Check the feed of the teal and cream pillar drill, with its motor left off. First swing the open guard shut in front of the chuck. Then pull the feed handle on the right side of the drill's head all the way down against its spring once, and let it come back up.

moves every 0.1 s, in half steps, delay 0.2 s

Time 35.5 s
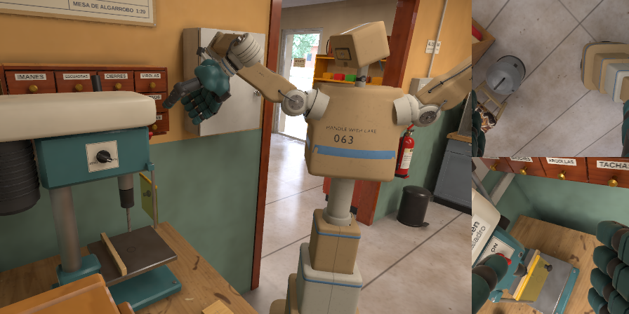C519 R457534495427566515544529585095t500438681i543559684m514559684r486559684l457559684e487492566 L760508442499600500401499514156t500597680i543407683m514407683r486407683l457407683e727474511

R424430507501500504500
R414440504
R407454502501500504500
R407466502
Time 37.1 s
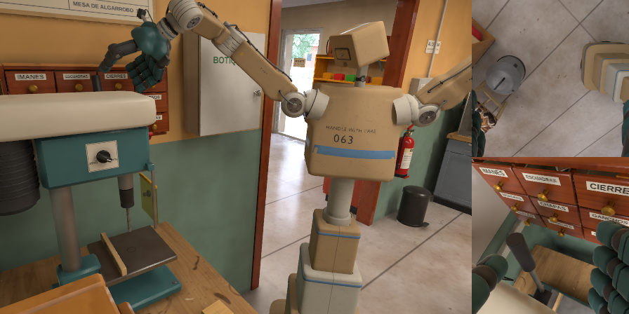C519 R413516493425564516543529586095t500438681i543559684m514559684r486559684l457559684e492484559 L760508442499600500401500514156t500597680i543407683m514407683r486407683l457407683e727474511

R458526498
R461528508
R466526514
R474524518
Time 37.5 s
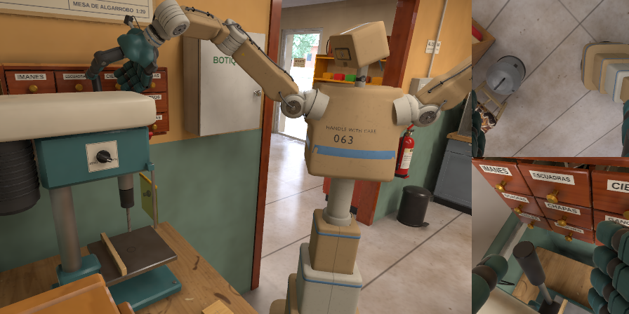C519 R402522491425564516543528586095t500438681i543559684m514559684r486559684l457559684e493484554 L760508442500600500401500514156t500597680i543407683m514407683r486407683l457407683e727474511

R482520522
R496514524498500501500
R510508525497504505500
R527506525493514508500
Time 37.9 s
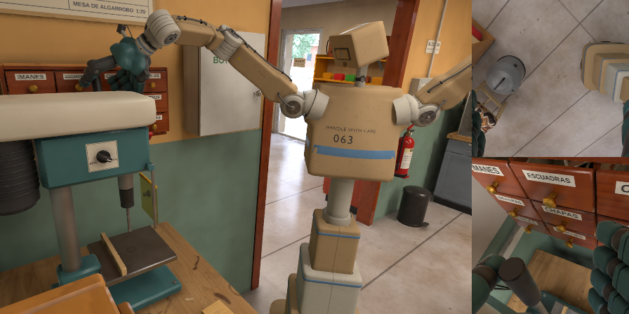C519 R399527495425564516543529586095t500438681i543559684m514559684r486559684l457559684e488490557 L760508442499600500401500514156t500597680i543407683m514407683r486407683l457407683e727474511

R540506525489524509500
R545506525485532507500
R547508527484534502500
R548510526484534502500 L504500505
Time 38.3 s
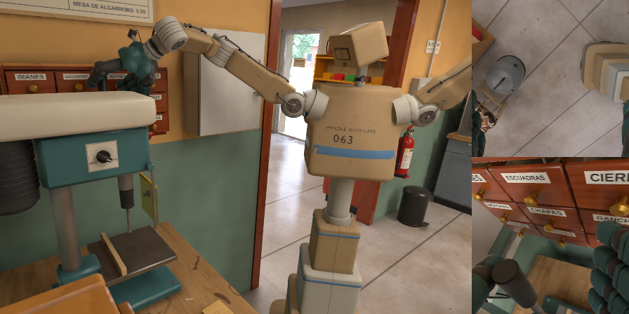C519 R405528498424562522553538576096t500437681i543559684m514559684r486559684l457559684e485495561 L760508442500600500401500514156t500597680i543407683m514407683r486407683l457407683e727474511

R546512522483534501500
R543514522483534501500
R543516522481534502500
R544522524481532505500
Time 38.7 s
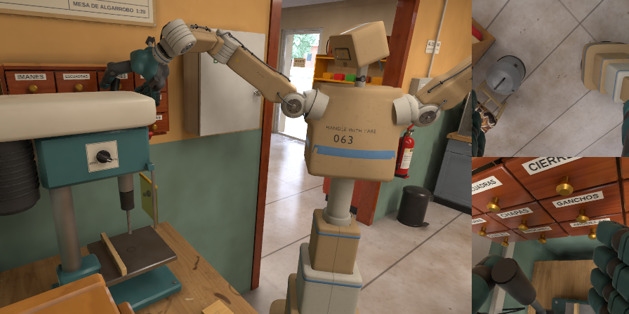C519 R414531501430564533569548554096t500437681i543559684m514559684r486559684l457559684e488490559 L760508442500600500401500514156t500597680i543407683m514407683r486407683l457407683e727474511

R543526525483530508500
R542536528487530513500
R544544529488530517500
R544550529491526520500
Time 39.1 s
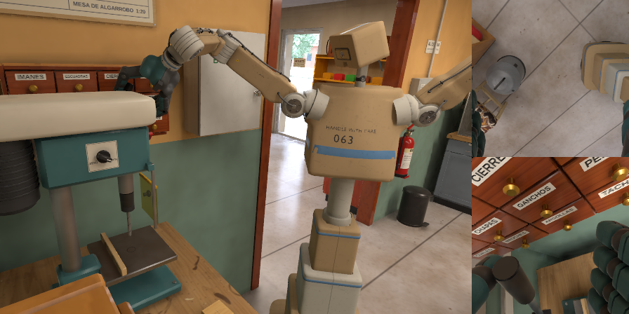C519 R423538505434563541575559531096t500437681i543559684m514559684r486559684l457559684e486492560 L760508442500600500401500514156t500597680i543407683m514407683r486407683l457407683e727474511

R539554530493522523500
R534558530494518525500t500501500
R530562528495512527500
R527566527495506527500t500502500
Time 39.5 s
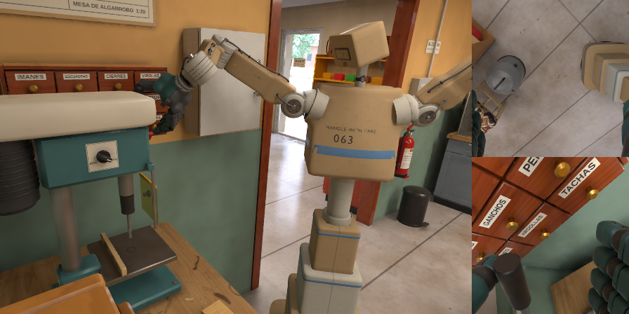C519 R431549510430553548566573514096t500437680i543559684m514559684r486559684l457559684e483497560 L760508442500600500401500514156t500597680i543407683m514407683r486407683l457407683e727474511

R523568525492502529500t500502500
R517570522491494530500t500503500
R514568517490488529500t500503499
R510566515488484527500
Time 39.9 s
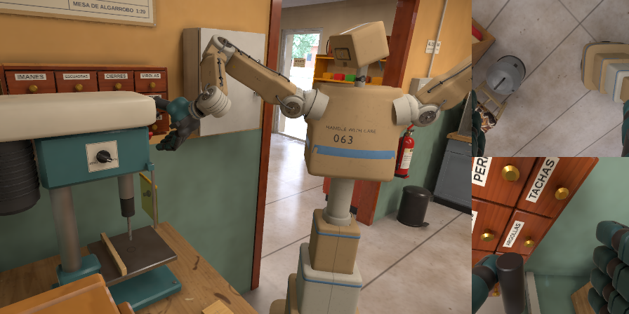C519 R435565515420538547547588510096t500436680i543559684m514559684r486559684l457559684e484496554 L760508442500600500401500514156t500597680i543407683m514407683r486407683l457407683e727474511

R506560511487482526500
R505550506488482517500
R504536505490486510500t500503500
R502518503
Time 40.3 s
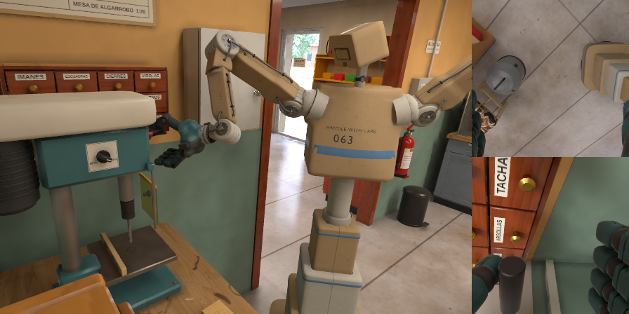C519 R436579517408523533527596506096t500436680i543559684m514559684r486559684l457559684e488494541 L760508442500600500401500514156t500597680i543407683m514407683r486407683l457407683e727474511

Rt500504501
hold
hold
R501496502500498500500
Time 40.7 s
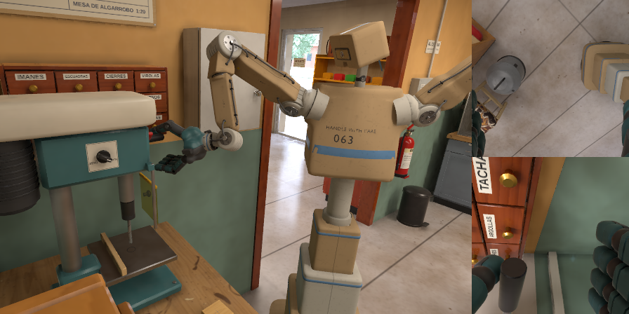C519 R436581517408523531526596505096t500437680i543559684m514559684r486559684l457559684e489494538 L760508442499600500401500514156t500597680i543407683m514407683r486407683l457407683e727474511

R498500501498496501500t500504501
R498504501497496502500t500504500
R500506503498496504500
R500506503498496504500t500504500
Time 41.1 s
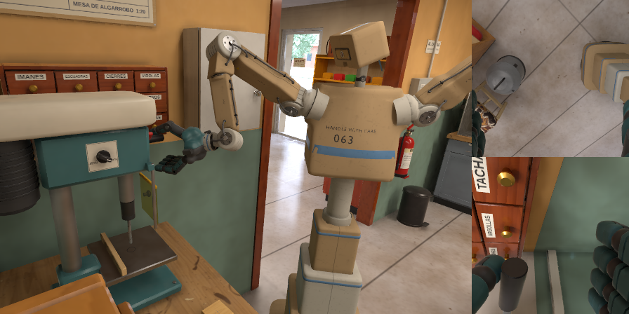C519 R436582517407522528524597504095t500437680i543559684m514559684r486559684l457559684e489495538 L760508442499600500401500514156t500597680i543407683m514407683r486407683l457407683e727474511

R498506501497496502500
R498506501495494504500
R500506503
R500506503497496502500
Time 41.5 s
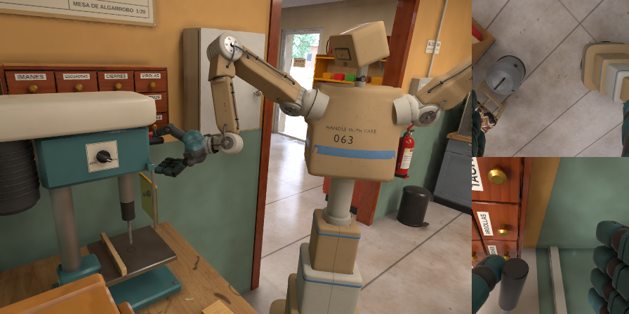C519 R436584517405521525522598503095t500438680i543559684m514559684r486559684l457559684e490496534 L760508442500600500401500514156t500597680i543407683m514407683r486407683l457407683e727474511

R500506503497494502500
R500508503497494502500
R500506503497494502500
R498506501497494502500
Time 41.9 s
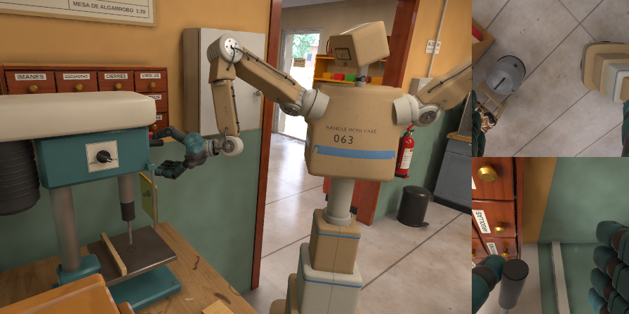C519 R435586516404519521520598501095t500438680i543559684m514559684r486559684l457559684e490497532 L760508442499600500401500514156t500597680i543407683m514407683r486407683l457407683e727474511

R498508501497494502500
R500496503500500500500
R501494504500500500500t500507500
Rt500508500
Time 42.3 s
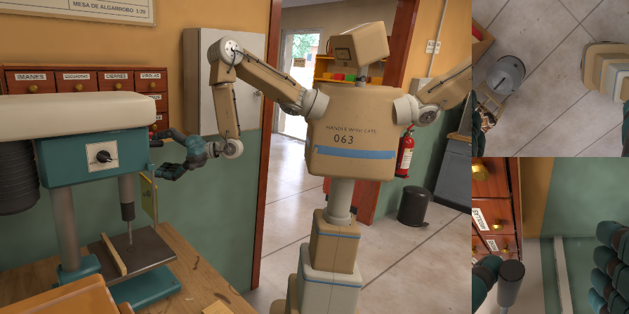C519 R435587516403518518518598500098t500435680i543559684m514559684r486559684l457559684e490498531 L761508442499600500401499514156t500597680i543407683m514407683r486407683l457407683e727474511

hold
Rt500507500
Rt500508501
hold
R502484503503504498500
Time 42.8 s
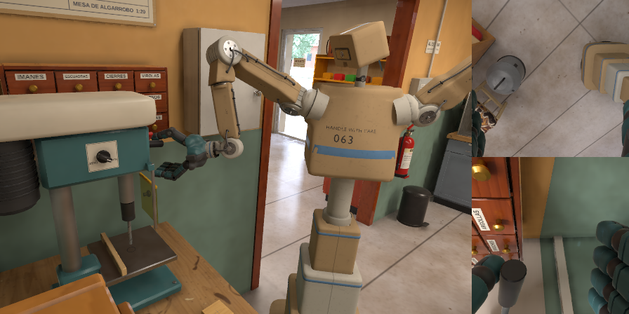C519 R435587516403518518518598500096t500436680i543559684m514559684r486559684l457559684e489498532 L760508442499600500401500514156t500597680i543407683m514407683r486407683l457407683e727474511

R506462501510516490500t500508500
R506442501515524483500
R506430498517524479500
R502424493517522476500
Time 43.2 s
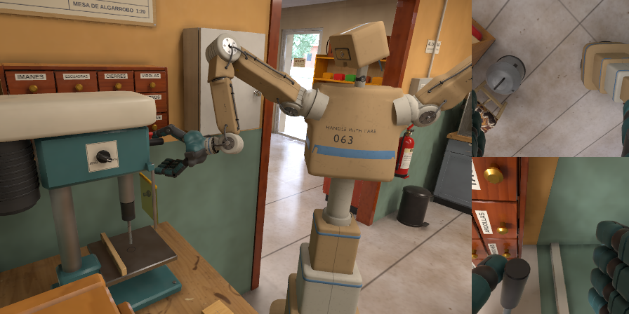C519 R436581516407524529526597504093t500440681i543559684m514559684r486559684l457559684e488495540 L760508442499600500401500514156t500597680i543407683m514407683r486407683l457407683e727474511

R498420491515520473500t500503500
R493418491513516472500t500502500
R488420491512512470500t500501500
R483420491511506469500t500500499
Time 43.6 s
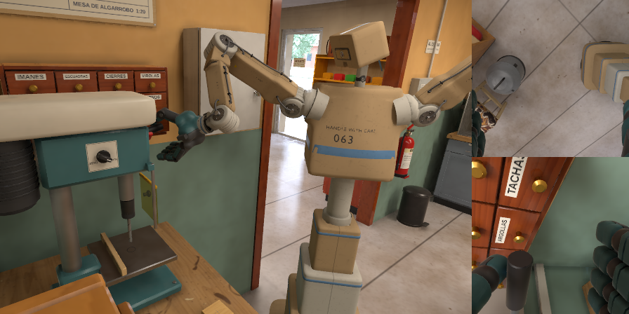C519 R437566514419539545547588509092t500441680i543559684m514559684r486559684l457559684e484496554 L760508442499600500401499514156t500597680i543407683m514407683r486407683l457407683e727474511

R480422491509498470500t500499500
R476424489508492471500
R471428490507488474500t500499500
R467432488507482477500t500499500
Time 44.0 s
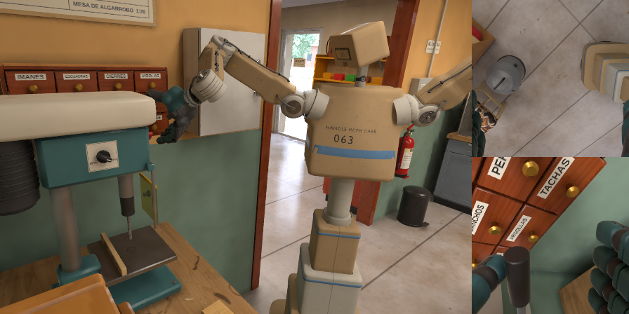C519 R433551510431554548567573514093t500440680i543559684m514559684r486559684l457559684e484496559 L760508442500600500401500514156t500597680i543407683m514407683r486407683l457407683e727474511

R463438486505476478500
R460442485509474480500t500499500
R459450487513470484500
R462458487514468489500
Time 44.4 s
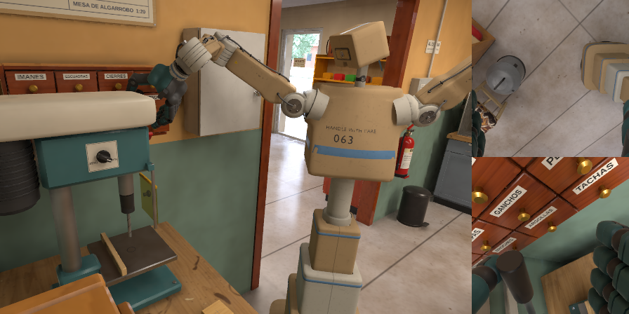C519 R425539505435564541576559529094t500438680i543559684m514559684r486559684l457559684e487492560 L760508442500600500401500514156t500597680i543407683m514407683r486407683l457407683e727474511

R461464490517466492500
R461470490518466496500
R461474490517466499500
R463478491518466501500
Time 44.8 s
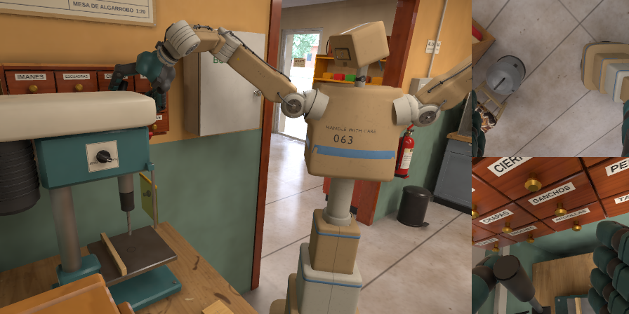C519 R414531501430564531568546556095t500438680i543559684m514559684r486559684l457559684e488490559 L760508442500600500401500514156t500597680i543407683m514407683r486407683l457407683e727474511

R463482491518466501500t500499501
R461484490516466500500
R461486490514466499500
R464488490512470496500
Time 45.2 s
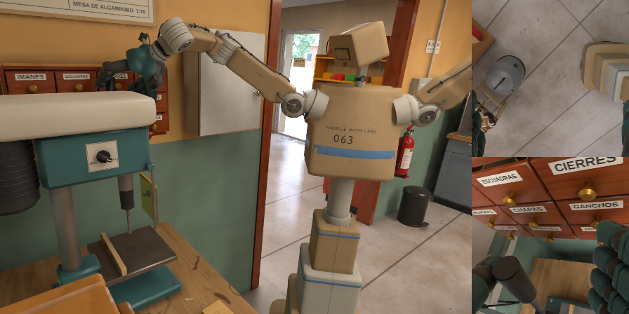C519 R407528498425562523554538575096t500437681i543559684m514559684r486559684l457559684e485494561 L760508442499600500401500514156t500597680i543407683m514407683r486407683l457407683e727474511

R470490491511478494500t500501500
R483486491506486495500
R497482487503492498500
R513476484t500502500
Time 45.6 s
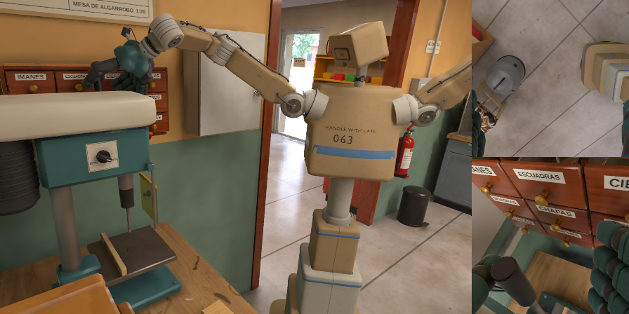C519 R399527495425564515542529586096t500436681i543559684m514559684r486559684l457559684e487492559 L760508442500600500401500514156t500597680i543407683m514407683r486407683l457407683e727474511

R526470487t500499500i500502500m500502500r500502500l500502500
R538460496t500497500i500504500m500504500r500504500l500504500
R548452503t500499500i500502500m500502500r500502500l500502500
R556442507t500494500i500506500m500506500r500506500l500506500
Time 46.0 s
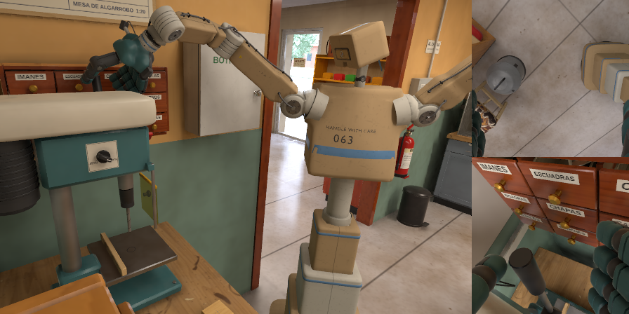C519 R404521491425564515541529586098t500437681i543560684m514560684r486560684l457560684e491485556 L760508442500600500401500514156t500597680i543407683m514407683r486407683l457407683e727474511

R561438510498500501500t500498500i500502500m500502500r500502500l500502500
R564434510t500493500i500507500m500507500r500507500l500507500
R567434511i500502500m500502500r500502500l500502500
R565436508499500498500t500493500i500507500m500507500r500507500l500507500
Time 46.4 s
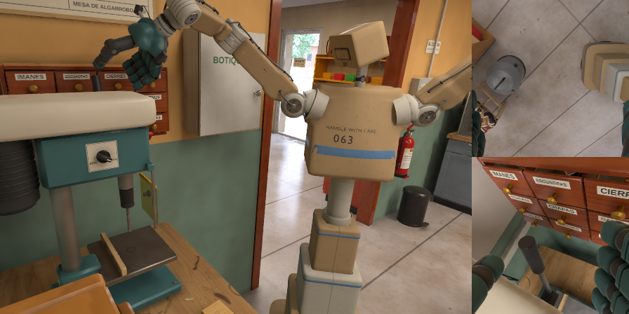C519 R416509491424563514540530586105t500433681i543564684m514564684r486564684l457564684e495481559 L760508442500600500401500514156t500597680i543407683m514407683r486407683l457407683e727474511

R556442507t500491500i500508500m500508500r500508500l500508500
R538460506
R517482505500500500500t500495499
Rt500497499
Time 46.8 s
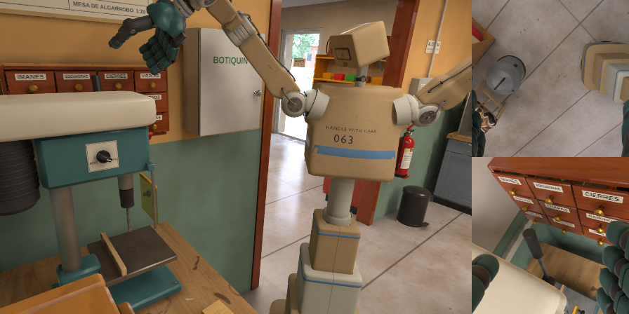C519 R428497492424564513540531586122t500425681i543573684m514573684r486573684l457573684e503474561 L761508442499600500401500514156t500597680i543407683m514407683r486407683l457407683e727474511

hold
hold
hold
R502496506
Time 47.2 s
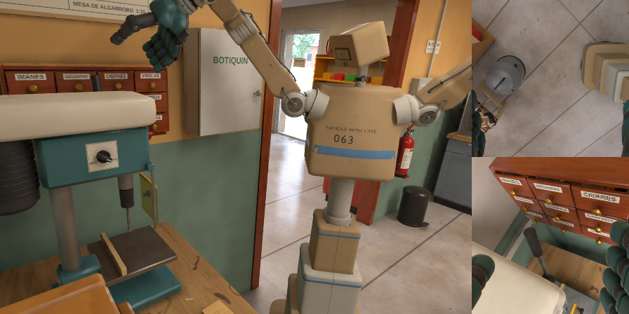C519 R427497492424564513540530586125t500423680i543573684m514573684r486573684l457573684e503474561 L760508442500600500401500514156t500597680i543407683m514407683r486407683l457407683e727474511

R503494508
R502496509
hold
hold
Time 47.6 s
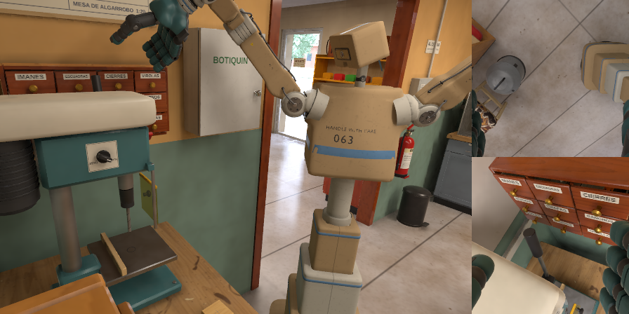C519 R428497492424564513540531586125t500423680i543574684m514574684r486574684l457574684e503474561 L760508442499600500401500514156t500597680i543407683m514407683r486407683l457407683e727474511

R501496504
hold
hold
hold
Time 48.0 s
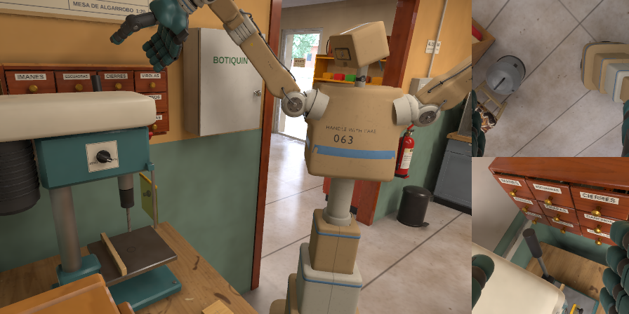C519 R428497492424564513540530586125t500423680i543574684m514574684r486574684l457574684e503474561 L760508442499600500401500514156t500597680i543407683m514407683r486407683l457407683e727474511

hold
hold
hold
hold
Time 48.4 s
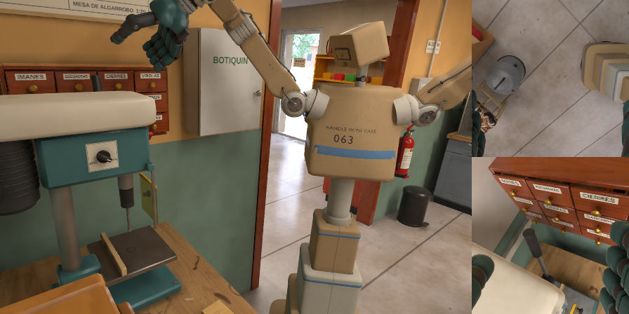C519 R428497492424564513540530586125t500423680i543574684m514574684r486574684l457574684e503474561 L760508442499600500401500514156t500597680i543407683m514407683r486407683l457407683e727474511

hold
hold
hold
hold
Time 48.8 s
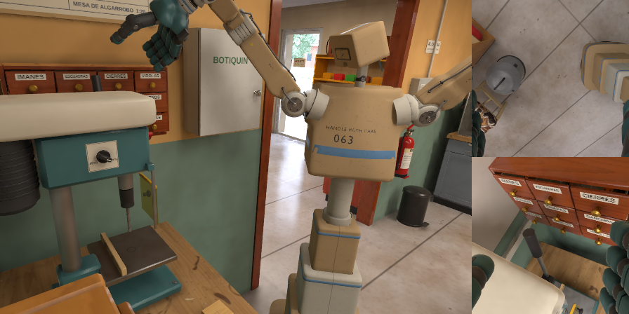C519 R428497492424564513540530586125t500423680i543574684m514574684r486574684l457574684e503474561 L760508442499600500401500514156t500597680i543407683m514407683r486407683l457407683e727474511

done
